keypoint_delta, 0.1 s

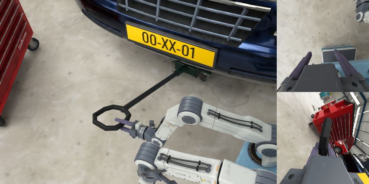R -204 1281 821, -85 18 49, 7 -89 45, 26. L -31 1011 378, 0 100 0, 54 0 84, 80. Camera 1755, -6 78 62, 100 8 0

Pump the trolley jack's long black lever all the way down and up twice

R484567475504482515499526489 L500500500500500500500501500
